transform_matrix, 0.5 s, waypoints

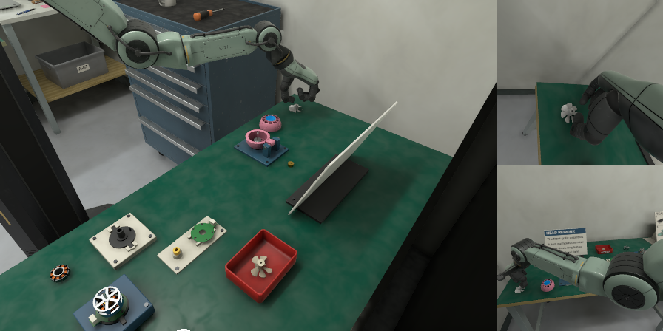R 756 289 33, 0 0 -100, 96 28 0, 11, tips 22 35 129, 24 78 131, 8 52 89, -13 48 79. Base. Camera 711 -661 569, -9 75 -66, 99 13 1
matrix: -0.277 0.961 -0.003 0.756 0.961 0.277 0.004 0.289 0.004 -0.002 -1.000 0.033; gripper: 0.011; thumb: 0.022 0.035 0.129; index: 0.024 0.078 0.131; middle: 0.008 0.052 0.089; ring: -0.013 0.048 0.079
base: 0.000 0.000 0.000

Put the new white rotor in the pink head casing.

matrix: -0.278 0.961 -0.002 0.754 0.961 0.278 0.004 0.297 0.004 -0.001 -1.000 0.011; thumb: 0.022 0.034 0.129; ring: -0.013 0.049 0.079
